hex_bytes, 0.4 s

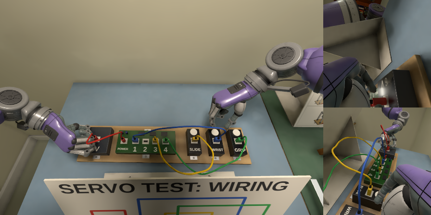R 182 413 187, -4 91 -41, -100 -3 3, 14, tips 16 27 124, 15 68 125, 6 44 74, -10 40 66. L -216 458 161, 63 72 30, -49 6 87, 14, tips 18 -27 107, 17 -67 107, 6 -44 77, -10 -40 68. Base. Head 0 59. Camera 1340, 0 86 52, 100 0 0

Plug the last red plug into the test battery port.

795761530800800800DBA80080080080080080080080080080080080089780F5AE800800800DC48008008008008008008028047D38008097F0800800800800800
